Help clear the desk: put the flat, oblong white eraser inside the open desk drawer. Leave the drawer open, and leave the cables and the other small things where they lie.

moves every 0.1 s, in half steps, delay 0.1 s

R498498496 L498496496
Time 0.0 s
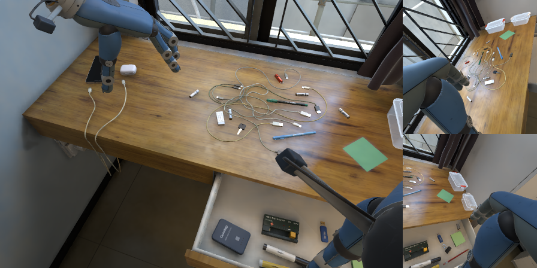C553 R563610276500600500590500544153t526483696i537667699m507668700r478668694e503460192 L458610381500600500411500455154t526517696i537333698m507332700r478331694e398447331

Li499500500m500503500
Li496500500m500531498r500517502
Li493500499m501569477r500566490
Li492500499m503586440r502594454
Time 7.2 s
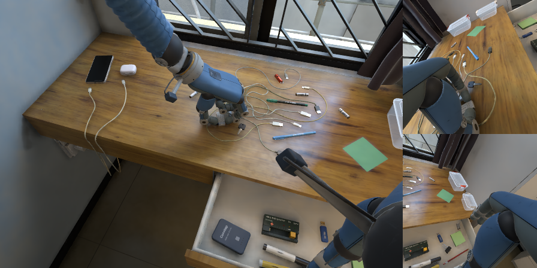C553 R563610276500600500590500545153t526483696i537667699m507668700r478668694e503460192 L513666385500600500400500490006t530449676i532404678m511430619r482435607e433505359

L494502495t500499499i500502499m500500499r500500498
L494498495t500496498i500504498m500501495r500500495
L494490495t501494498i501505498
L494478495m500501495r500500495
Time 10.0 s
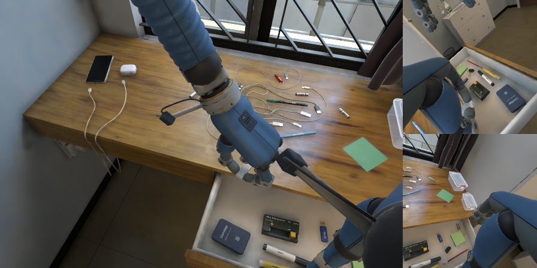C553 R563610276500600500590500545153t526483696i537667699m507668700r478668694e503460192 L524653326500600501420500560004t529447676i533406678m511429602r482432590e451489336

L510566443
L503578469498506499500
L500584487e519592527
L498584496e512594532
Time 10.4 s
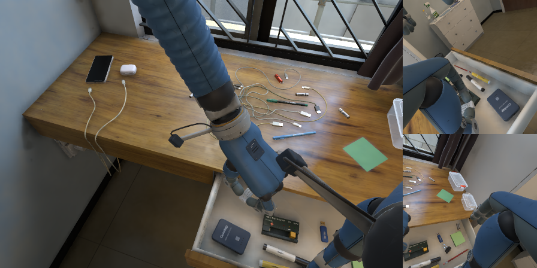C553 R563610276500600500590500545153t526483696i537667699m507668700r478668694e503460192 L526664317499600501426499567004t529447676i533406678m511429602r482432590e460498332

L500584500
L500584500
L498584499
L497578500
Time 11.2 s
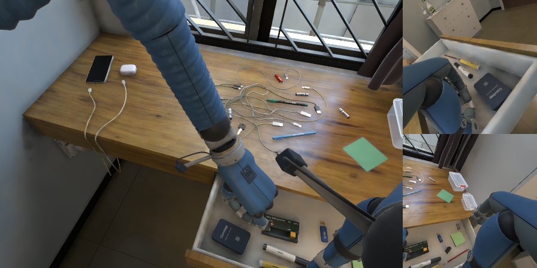C553 R563610276500600500590500545153t526483696i537667699m507668700r478668694e503460192 L526691316499600500426500567004t529447676i533406678m511429602r482432590e463523337

L498514499
hold
hold
L497500500
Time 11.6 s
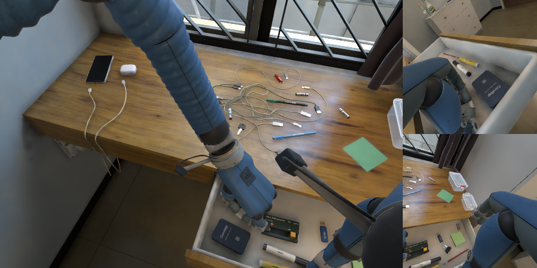C553 R563610276500600500590500545153t526483696i537667699m507668700r478668694e503460192 L526693316500600500426500567005t530447676i533406678m511428601r481431590e463527338

hold
Lt501496499i500503499
Lt500499500i500501500
L498498499t500501500i500499500
L498496499t500503500i500497500
L498492499t500504500i500496500
L498482499t500506500i499493500m500501503r500501502
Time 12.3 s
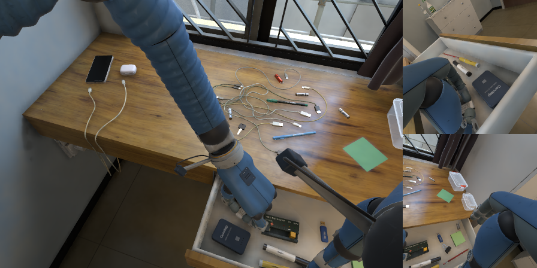C553 R563610276500600500590500545153t526483696i537667699m507668700r478668694e503460192 L526693316500600500426500567007t530449676i533404678m511428601r481431590e463527338

L498466499t500504500i499494500m500501509r500502508
L497444497t500502500m500501509r501504510
L498420499m500500510r501503511
L497396497t500499500m500500509r501502508e497418482
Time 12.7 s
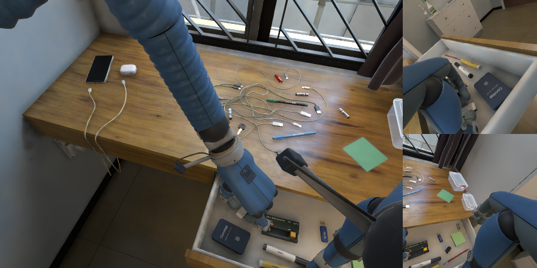C553 R563610276500600500590500545153t526483696i537667699m507668700r478668694e503460192 L526689317500600500426500567015t530454676i532397678m511429608r481434597e462522339

L498380499m500501508r500500505e495406475
L498372499m500501505r500500503
L498370499t500506500i499493500m500500503
L500372497t500507500
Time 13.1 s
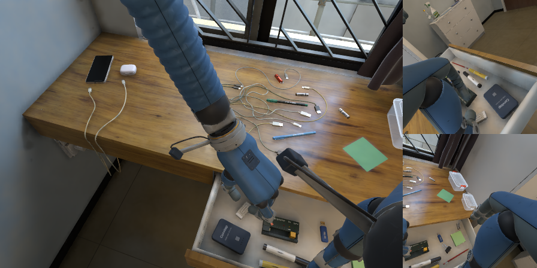C553 R563610276500600500589501545153t526483696i537667699m507668700r478668694e503460192 L526667317501600500425501566014t530453676i532397678m511430618r482435606e457500336

L498382499e500412445
L498406499
L497434500
L497464497
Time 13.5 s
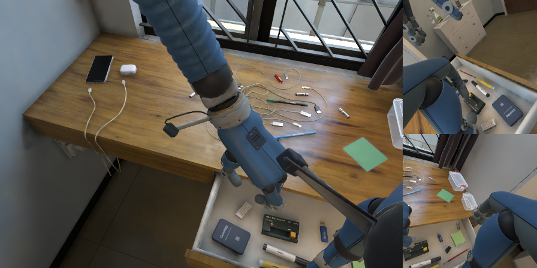C553 R563610276500600500590501545153t526483696i537667699m507668700r478668694e503460192 L526650317502600500425501566024t530460676i531390678m511430620r482435606e455487331

hold
hold
hold
hold
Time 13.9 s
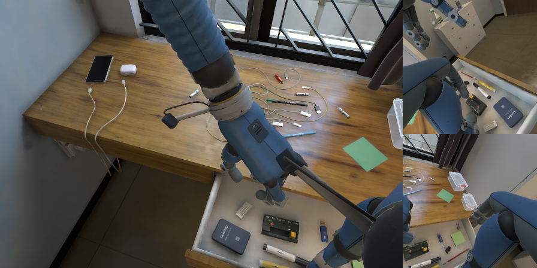C553 R563610276500600500590500545153t526483696i537667699m507668700r478668694e503460192 L526645317500600500425500567025t530460676i531390678m511430620r482435606e455484328

hold
hold
hold
hold
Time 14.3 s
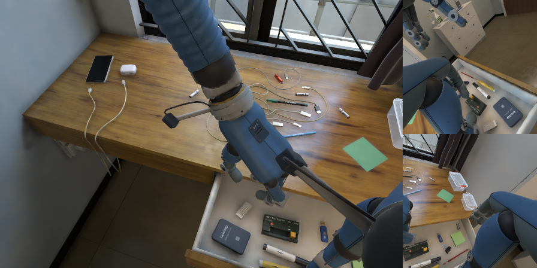C553 R563610276500600500590500545153t526483696i537667699m507668700r478668694e503460192 L526646317500600500425500567025t530460676i531390678m511430620r482435606e455484328

hold
hold
hold
hold
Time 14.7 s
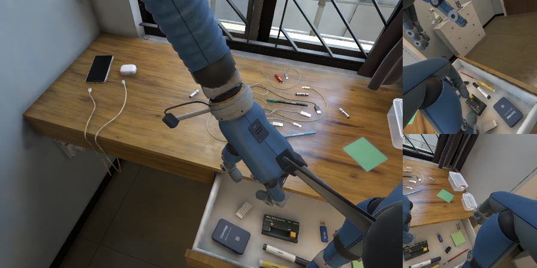C553 R563610276500600500590500545153t526483696i537667699m507668700r478668694e503460192 L526646317500600500425500567025t530460676i531390678m511430620r482435606e455484328

done
